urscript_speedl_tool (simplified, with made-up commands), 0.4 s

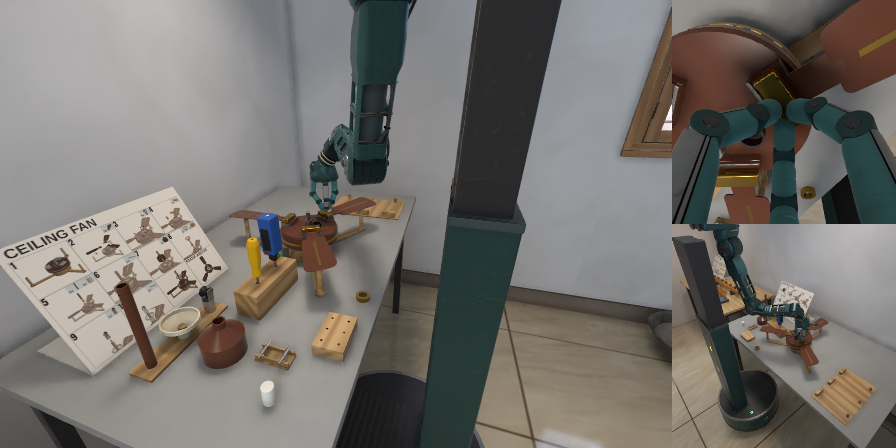R -48 377 987, 0 100 0, 93 0 -37, 6, tips 0 -11 153, 10 6 153, -10 6 153. Base. Camera 1249, -1 41 91, 100 3 0

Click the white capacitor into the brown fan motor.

speedl(in_tool([0.000, -0.001, -0.020, 0.00, 0.00, 0.00]), a=5)
rq_move(225)
set_thumb([0.000, -0.020, 0.000])
set_index([0.019, 0.010, 0.000])
set_middle([-0.019, 0.010, 0.000])
set_base([0.000, 0.000, 0.000])
